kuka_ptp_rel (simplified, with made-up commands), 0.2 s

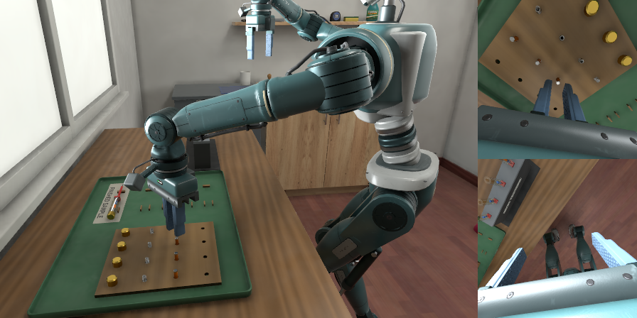R joints 103 10 -68 85 -78 115 -100, 417 -2 331, 0 0 -100, 0 -100 0, 110. L joints 73 108 -92 94 -86 72 -120, 246 622 55, 0 0 -100, 97 -26 0, 20. Torso joints 376. Base. Camera -187 1048 442, 51 -77 -38, -84 -55 0

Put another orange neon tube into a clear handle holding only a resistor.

L: PTP_REL {A1 -0.12, A2 -0.25, A3 -0.30, A4 -0.30, A5 0.05, A6 -0.40, A7 -0.08}
